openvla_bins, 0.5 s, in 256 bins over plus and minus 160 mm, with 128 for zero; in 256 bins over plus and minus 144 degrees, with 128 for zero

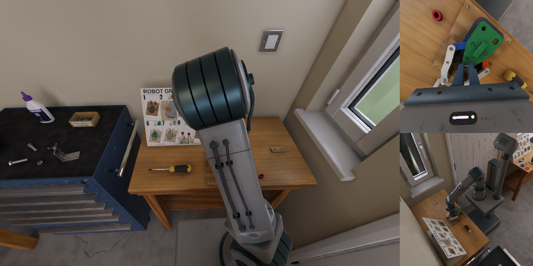R 104 95 735, -1 69 73, -74 48 -46, 10. Base. Camera 683, 0 -68 -73

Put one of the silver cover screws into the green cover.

128 129 127 128 128 128 57 128 128 128
